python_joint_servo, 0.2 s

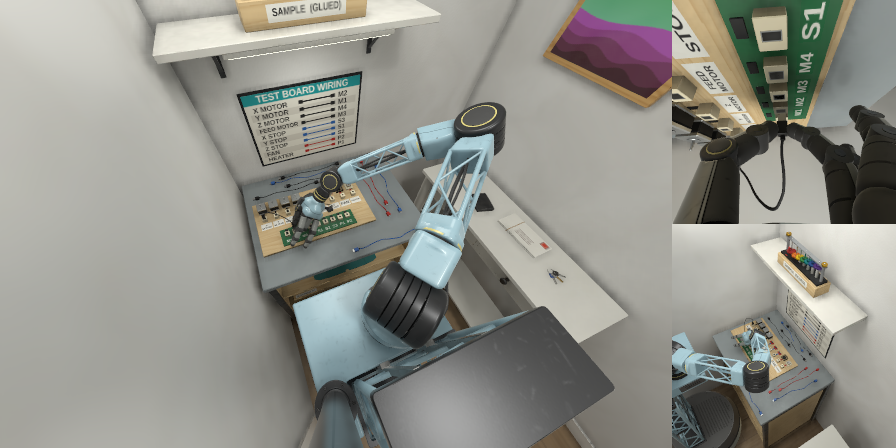R joints 57 75 65 127 -58 28 -131, 547 147 76, -2 64 -77, -99 9 10, 9, tips 0 -19 175, 30 94 176, 0 13 177, -30 94 177. Torso joints 612. Base. Camera 5 178 899, 50 -20 -84, -37 -93 0
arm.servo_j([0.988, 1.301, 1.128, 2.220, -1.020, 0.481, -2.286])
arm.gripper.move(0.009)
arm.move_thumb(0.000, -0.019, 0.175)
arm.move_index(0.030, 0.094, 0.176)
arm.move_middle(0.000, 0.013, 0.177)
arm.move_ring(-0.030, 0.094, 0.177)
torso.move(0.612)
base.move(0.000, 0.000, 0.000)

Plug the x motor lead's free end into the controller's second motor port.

arm.servo_j([0.991, 1.303, 1.125, 2.222, -1.023, 0.474, -2.285])
arm.gripper.move(0.000)
arm.move_thumb(0.000, -0.013, 0.173)
arm.move_index(0.030, 0.093, 0.177)
arm.move_middle(0.000, 0.001, 0.172)
arm.move_ring(-0.030, 0.093, 0.177)
